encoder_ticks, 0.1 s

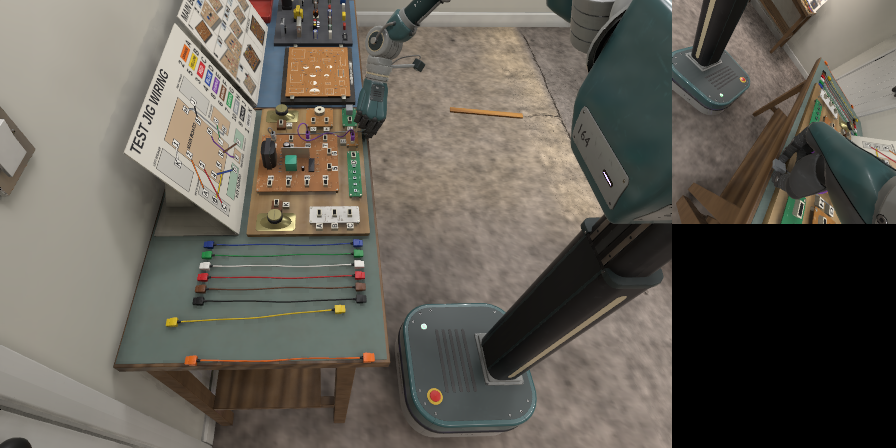R joints 67 84 -119 81 -30 43 39, 336 -461 799, 22 -9 -97, 1 100 -9, 6, tips 15 32 125, 15 61 126, 6 45 65, -10 42 58, -22 41 52. Torso joints 780. Base. Camera 455 369 1550, -3 -57 -82, -100 3 1
2813,3003,695,2967,1705,2542,2489,6,15,32,125,15,61,126,6,45,65,-10,42,58,-22,41,52,780,0,0,2048

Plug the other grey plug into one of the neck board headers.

2810,3014,696,2978,1701,2539,2487,0,16,43,122,17,51,123,6,45,64,-10,42,58,-21,41,52,780,0,0,2048
